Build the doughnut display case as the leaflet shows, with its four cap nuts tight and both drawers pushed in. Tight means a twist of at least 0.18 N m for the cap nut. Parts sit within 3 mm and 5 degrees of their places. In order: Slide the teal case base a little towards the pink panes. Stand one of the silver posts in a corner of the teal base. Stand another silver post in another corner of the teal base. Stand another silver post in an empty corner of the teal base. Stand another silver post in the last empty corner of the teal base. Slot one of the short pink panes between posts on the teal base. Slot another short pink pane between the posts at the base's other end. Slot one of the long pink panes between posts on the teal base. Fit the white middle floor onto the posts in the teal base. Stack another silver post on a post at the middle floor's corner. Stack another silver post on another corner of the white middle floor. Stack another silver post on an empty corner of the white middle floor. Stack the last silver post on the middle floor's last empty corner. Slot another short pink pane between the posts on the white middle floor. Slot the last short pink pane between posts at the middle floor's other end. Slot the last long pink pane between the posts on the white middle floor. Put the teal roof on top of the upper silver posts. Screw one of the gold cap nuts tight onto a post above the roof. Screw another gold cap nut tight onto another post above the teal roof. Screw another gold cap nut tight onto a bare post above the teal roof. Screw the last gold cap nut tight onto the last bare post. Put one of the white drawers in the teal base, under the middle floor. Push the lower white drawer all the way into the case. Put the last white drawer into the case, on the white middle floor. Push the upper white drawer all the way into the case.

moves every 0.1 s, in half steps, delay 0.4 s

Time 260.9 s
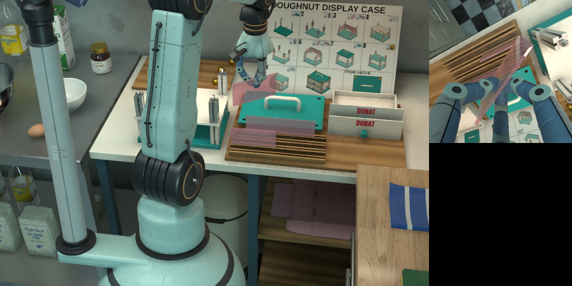C538 R517713590500600500455500589000t500490646i505504645m495504646e478620519

R450498537500466500500
R450496537500468500500
R450496537502468502500
R452498537502466502500
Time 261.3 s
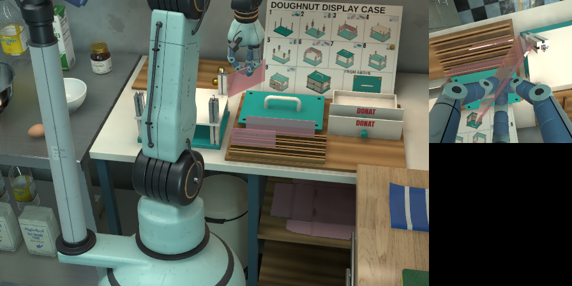C538 R510710597500600500435500576000t500490646i505504645m495504646e477620522

R452498537500466500500
R448500535500468500500
R444504532500476502500
R438506526500482502500
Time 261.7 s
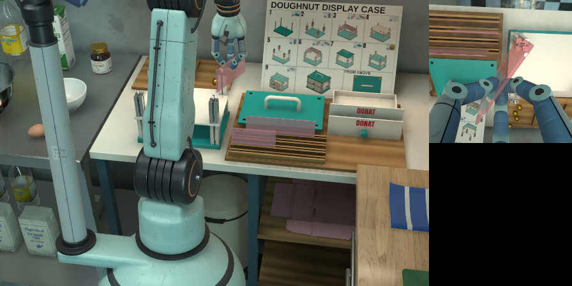C538 R499709605500600500418500557000t500490646i505504645m495504646e476622526

R433508522500486500500
R429508521502488500500
R429508519502490502500
R429508519500490502500
